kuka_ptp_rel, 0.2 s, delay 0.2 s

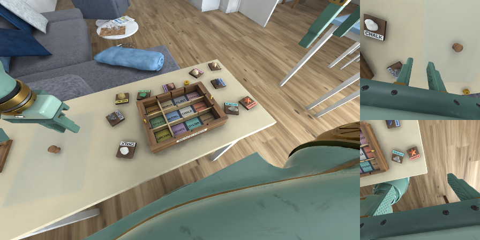R joints 41 129 -14 114 164 -110 46, 335 -461 1085, 0 0 -100, 0 -100 0, 110. L joints 115 52 -97 120 -117 106 10, 458 212 912, 1 0 -100, 40 91 0, 30. Torso joints 211. Base. Camera 186 -27 1226, 46 -20 -86, -40 -92 0

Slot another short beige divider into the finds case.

L: PTP_REL {A1 -1.09, A2 5.63, A3 1.14, A4 -2.22, A5 -2.17, A6 2.21, A7 13.67}
